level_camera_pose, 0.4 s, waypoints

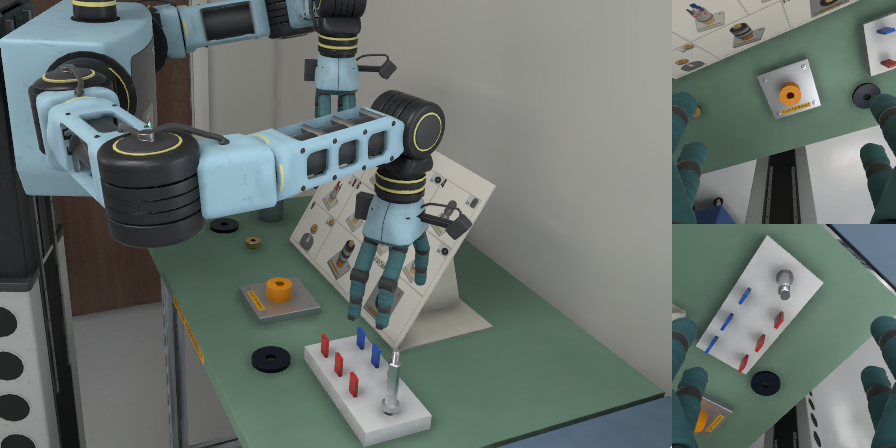R 92 473 821, 0 100 0, -46 0 -89, 106, tips 19 -61 131, 19 61 132, -19 62 132, -19 -62 132. L 15 378 1135, 0 100 0, 8 0 -100, 106, tips 19 61 131, 19 -62 131, -19 -62 131, -19 62 131. Base. Camera 677, 2 42 91, 100 -5 0
R523618455500600500454500411106t500500500i500500500m500500500r500500500 L504594534500600500508500400106t500500500i500500500m500500500r500500500 B500500500

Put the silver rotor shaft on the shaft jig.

R523632456500600500454500411071t500519500i500482500m500481500r500519500 L496609556500600500508500400071t500481500i500519500m500519500r500481500
